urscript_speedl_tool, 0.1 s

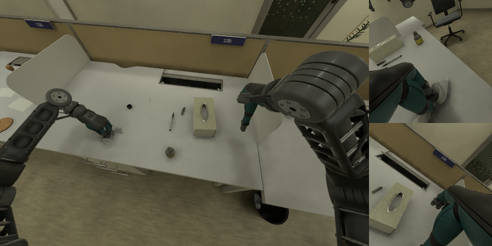R 186 319 238, 0 100 0, 18 0 98, 96, tips 15 -12 123, 21 106 124, 4 106 125, -13 107 122. L -397 553 273, -2 99 -14, -98 0 17, 0, tips 15 -38 125, 22 -51 126, 4 -49 126, -12 -47 122. Base. Head 10 58. Camera 1320, 0 85 52, 100 0 0

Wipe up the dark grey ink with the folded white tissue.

speedl(in_tool([0.000, 0.000, 0.000, 0.00, 0.00, 0.00]), a=5) # right
rq_move(0) # right
set_thumb([0.000, 0.000, 0.000]) # right
set_index([0.000, 0.000, 0.000]) # right
set_middle([0.000, 0.000, 0.000]) # right
set_ring([0.000, 0.000, 0.000]) # right
speedl(in_tool([-0.003, -0.008, -0.003, 0.00, 0.00, 0.00]), a=5) # left
rq_move(255) # left
set_thumb([0.000, 0.000, 0.000]) # left
set_index([0.000, 0.000, 0.000]) # left
set_middle([0.000, 0.000, 0.000]) # left
set_ring([0.000, 0.000, 0.000]) # left
set_base([0.000, 0.000, 0.00])
set_head([0.00, 0.00])
